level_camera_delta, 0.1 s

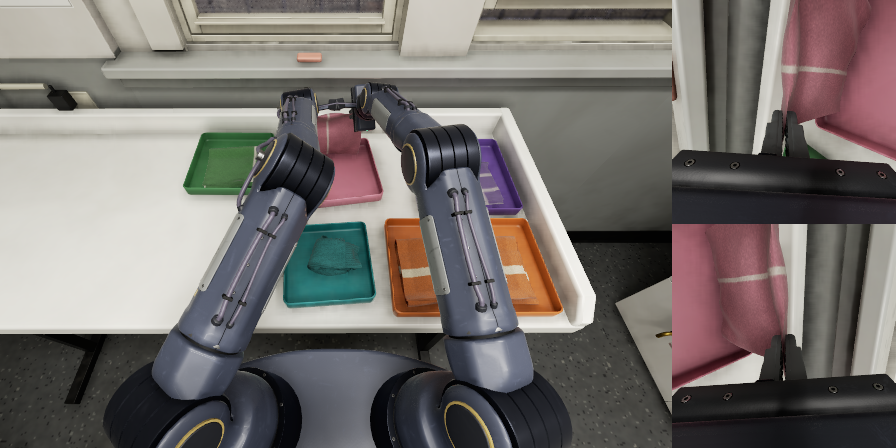R 51 585 772, -20 69 69, -10 -72 69, 3. L -78 584 754, 0 69 72, 10 72 -69, 3. Base. Head 0 56. Camera 748, 0 83 55, 100 0 0

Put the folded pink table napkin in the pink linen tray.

R500502497502500501499 L500502497502500500498 B500500500 E500500
